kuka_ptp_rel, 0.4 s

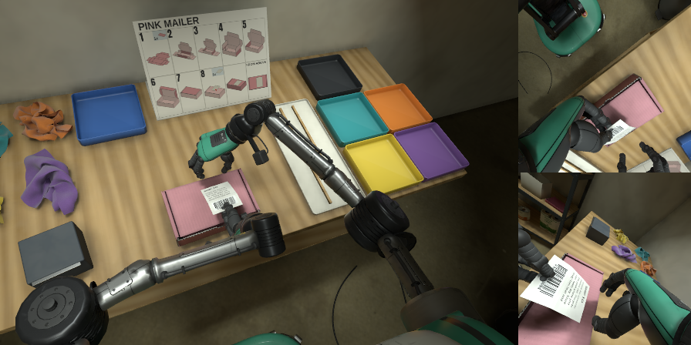R joints 74 15 -55 54 85 -77 -54, 605 -24 943, 0 0 -100, 13 99 0, 43, tips 15 18 124, 24 76 125, 6 76 125, -10 40 66, -21 39 60. L joints 81 17 -88 108 45 -93 -89, 486 -26 954, 93 5 -37, 37 2 93, 0, tips 15 -41 124, 23 -51 125, 6 -51 125, -10 -43 56, -22 -42 51. Torso joints 271. Base. Camera 185 103 1654, 45 -29 -84, -35 -93 13

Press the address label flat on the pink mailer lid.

R: PTP_REL {A1 -0.16, A2 -0.10, A3 -0.06, A4 -0.24, A5 -0.02, A6 0.14, A7 -0.19}
L: PTP_REL {A1 0.08, A2 -0.28, A3 -1.38, A4 -2.80, A5 -0.26, A6 2.73, A7 -0.81}
L: GRIP(0.5)
SET_torso({t1 1.7})
